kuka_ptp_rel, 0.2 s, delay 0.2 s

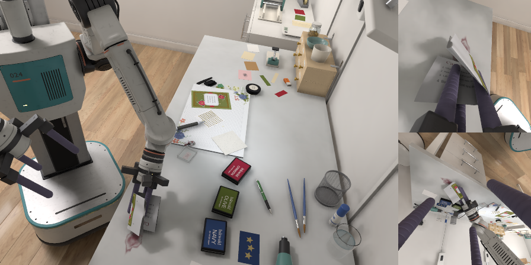R joints 122 43 81 99 100 83 -94, 597 -45 997, 15 49 -86, -78 -48 -40, 116. L joints 145 -10 -8 108 99 -49 -76, 677 124 793, 42 -50 -76, -43 -84 33, 30. Torso joints 524. Camera 1124 -26 1552, -59 44 -68, 53 84 9

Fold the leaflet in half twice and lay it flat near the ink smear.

R: PTP_REL {A1 0.09, A2 -0.03, A3 0.04, A4 -0.08, A5 0.04, A6 0.12, A7 -0.05}
L: PTP_REL {A1 1.41, A2 1.63, A3 0.34, A4 1.04, A5 -5.21, A6 1.62, A7 2.14}
SET_torso({t1 -1.2})
